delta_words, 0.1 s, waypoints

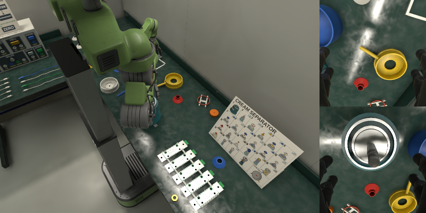R -87 904 873, -7 100 2, -56 -6 82, 123, tips 19 -69 147, 18 70 147, -18 69 147, -18 -69 147. L -69 910 1204, 0 100 0, 59 0 81, 126, tips 18 74 147, 18 -74 147, -18 -74 147, -18 74 147. Base. Camera 1919, -2 77 64, 100 2 0

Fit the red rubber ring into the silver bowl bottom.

R right 50 away 30 tipaway 0 close 11t500504500i500494500m500494500r500506500 L right 1 down 1 B500499500
